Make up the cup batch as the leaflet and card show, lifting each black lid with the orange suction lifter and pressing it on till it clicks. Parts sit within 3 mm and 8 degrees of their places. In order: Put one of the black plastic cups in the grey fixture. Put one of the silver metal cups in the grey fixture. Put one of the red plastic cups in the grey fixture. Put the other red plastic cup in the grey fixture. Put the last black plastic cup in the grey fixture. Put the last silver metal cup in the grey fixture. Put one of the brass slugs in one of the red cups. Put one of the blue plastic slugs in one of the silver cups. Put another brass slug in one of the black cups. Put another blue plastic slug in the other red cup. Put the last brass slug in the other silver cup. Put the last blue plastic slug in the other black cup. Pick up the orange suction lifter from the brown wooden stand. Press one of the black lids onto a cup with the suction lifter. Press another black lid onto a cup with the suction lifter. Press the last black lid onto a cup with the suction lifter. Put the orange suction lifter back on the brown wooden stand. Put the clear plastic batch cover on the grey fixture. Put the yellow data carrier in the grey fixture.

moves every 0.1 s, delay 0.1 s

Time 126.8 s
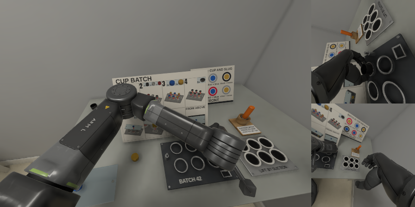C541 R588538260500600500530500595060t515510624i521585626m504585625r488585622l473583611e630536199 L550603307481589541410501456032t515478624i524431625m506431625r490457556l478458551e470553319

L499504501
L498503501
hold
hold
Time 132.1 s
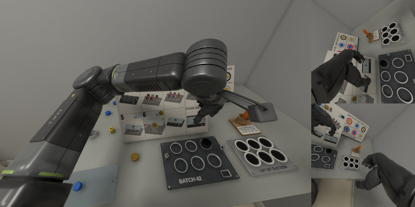C541 R588538260500600500530500595060t515510624i521585626m504585625r488585622l473583611e630536199 L532565311490599509419497442060t515491624i524416625m506416625r490459565l479460559e447538322

L442498506499494499500
L442499506499494499500e444507494
L442500506499494499500e442506489
L443500506499494499500
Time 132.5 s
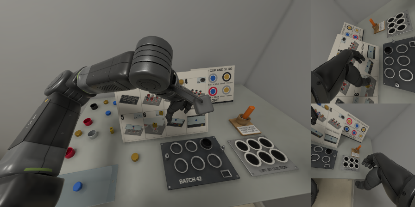C541 R588538260500600500530500595060t515510624i521585626m504585625r488585622l473583611e630536198 L510565314492599508424499435060t515491624i524416625m506416625r490460566l479460559e424541320

L442500506499494499500
L442500507499494499500
L442499507499494499500
L443499506499494500500
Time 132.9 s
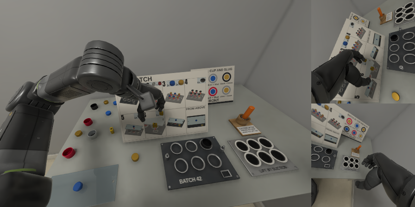C540 R588538260500600500530500595060t515510624i521585626m504585625r488585622l473583611e630537198 L487565317493600506430500429060t515491624i524416625m506416625r490460566l479460559e400546311

L443499506499494500500
L442500506499494499500
L442499507499494499500
L443499507499494499500
